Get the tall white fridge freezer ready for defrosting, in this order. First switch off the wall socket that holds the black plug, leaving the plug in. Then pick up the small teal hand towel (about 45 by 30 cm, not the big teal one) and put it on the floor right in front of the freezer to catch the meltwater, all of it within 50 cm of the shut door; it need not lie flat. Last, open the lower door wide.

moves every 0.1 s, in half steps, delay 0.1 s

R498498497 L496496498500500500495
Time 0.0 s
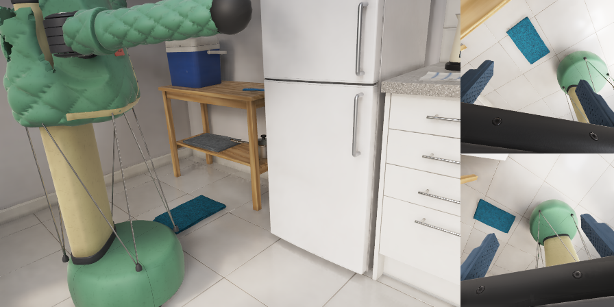C519 R491489610498600501498500400110e501485494 L471497751499600497496497400110e348425775

L507498507502498496500
L521502522503494491486
L543508541505490485500
L564512558507486478489
L578516571510484475500
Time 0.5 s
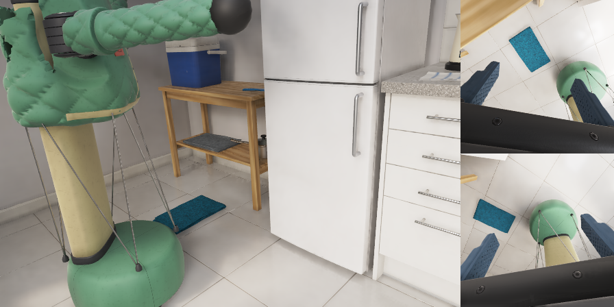C519 R492489610498600500498500400110e501485494 L480498759509600501503500400085e351428777

L580516575511484473490
L584516577512482471500
R496496498 L582516575512482471490
L582516575514482470500e550530522
L585512576513482468490e552532521
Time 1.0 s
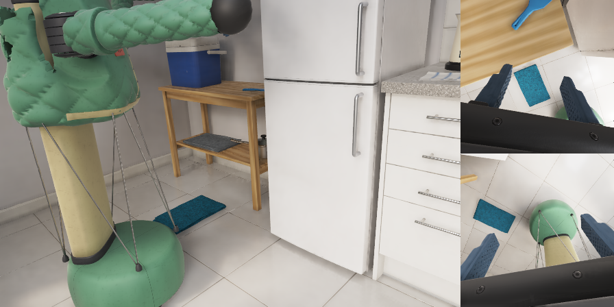C519 R491489610498600500498500400110e501485494 L501504779531594513519507402065e359434782

L585510576511482469500
L585510578511482469489
L584512577512482471500
L581512576512482471490
L580510579512482471500
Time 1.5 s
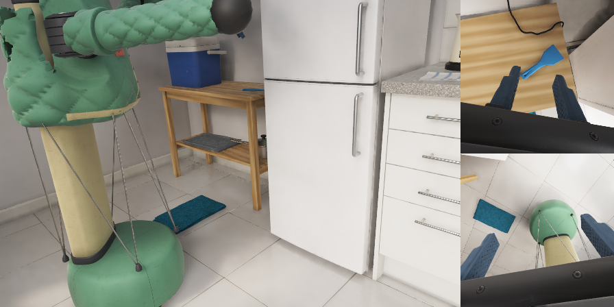C519 R492489610498600500498500400110e501485494 L523508799550582528537509407034e371445788

L581512581514480470490
L580512579514480470500
L579512577511482469489
L569510569510484472500
L552506557510486479500
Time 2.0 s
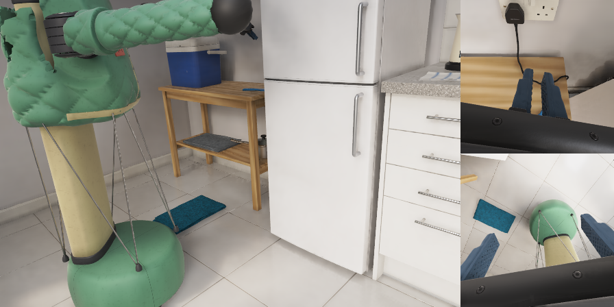C519 R492489610498600500498500400110e501485494 L544513820563564544553506415013e385469794

L542500549510488482500
L539500549507490481494
L542504549509488480500
L544508550509488480500
L544510545507488481495
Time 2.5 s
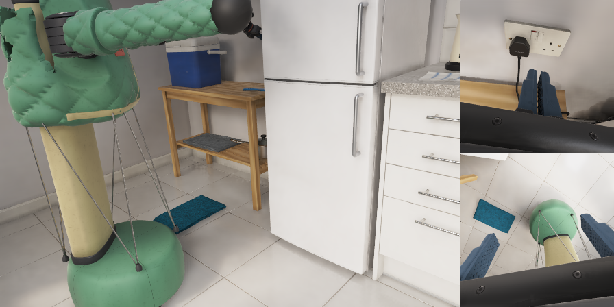C519 R491489610498600500498500400110e501485494 L557515833567551554562502421004e396503794

L537504535506490484500
L523498521507492488500
L508494509
hold
hold
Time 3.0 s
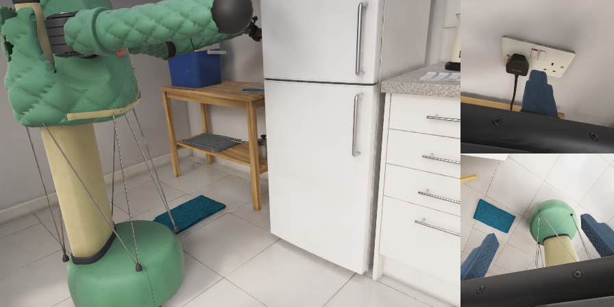C519 R491489610498600500498500400110e500485493 L563516839568544559566499425000e404516791

L497496499
hold
hold
hold
hold
L492492498
